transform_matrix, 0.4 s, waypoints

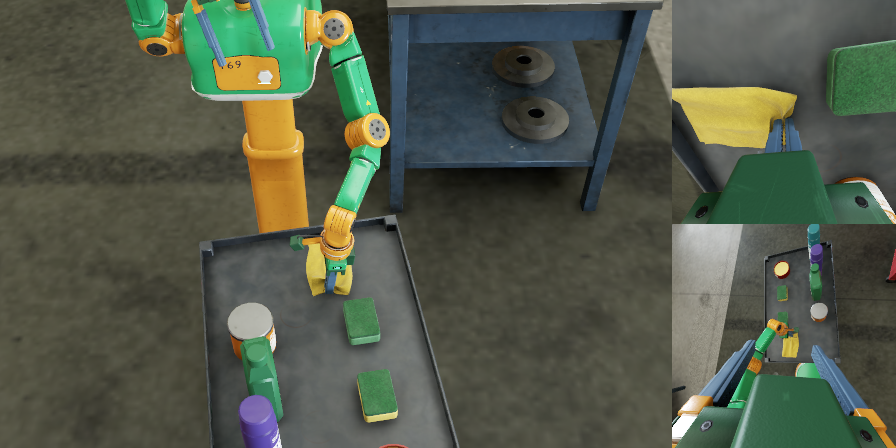R 316 36 1413, 40 31 -87, 6 -95 -31, 80. L 391 160 841, -5 -14 -99, 99 13 -7, 3. Camera 1494 255 2271, -67 -4 -74, -2 100 -4
right matrix: 0.916 0.064 0.397 0.316 -0.067 -0.950 0.306 0.036 0.396 -0.307 -0.865 1.413; gripper: 0.080
left matrix: -0.142 0.989 -0.052 0.391 0.981 0.133 -0.140 0.160 -0.131 -0.070 -0.989 0.841; gripper: 0.003

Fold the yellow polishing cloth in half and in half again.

right matrix: 0.916 0.063 0.397 0.317 -0.067 -0.950 0.305 0.037 0.396 -0.306 -0.866 1.413
left matrix: -0.143 0.988 -0.056 0.388 0.981 0.134 -0.141 0.160 -0.132 -0.075 -0.988 0.837; gripper: 0.006
